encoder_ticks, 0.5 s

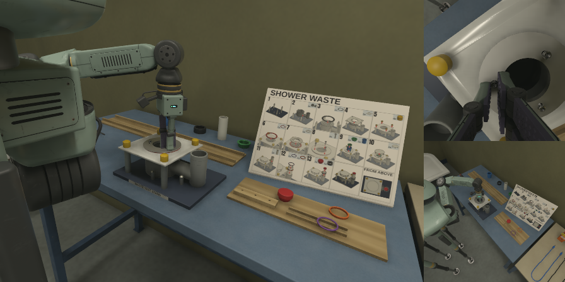R joints -74 103 65 129 63 100 153, 554 37 969, 0 0 -100, 55 84 0, 7. Torso joints 619. Base. Camera 40 -398 1252, 81 46 -37, 52 -85 7
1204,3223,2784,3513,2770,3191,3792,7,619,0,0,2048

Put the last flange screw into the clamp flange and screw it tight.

1203,3225,2784,3512,2769,3189,3810,20,619,0,0,2048
